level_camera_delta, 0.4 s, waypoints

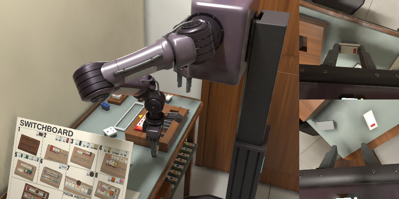R 157 819 1409, 0 100 0, -57 0 82, 53. L 13 846 996, 0 100 0, -20 0 -98, 44. Base. Camera 935, -1 53 85, 100 1 0

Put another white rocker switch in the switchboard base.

R500500500 L503475519500556500490
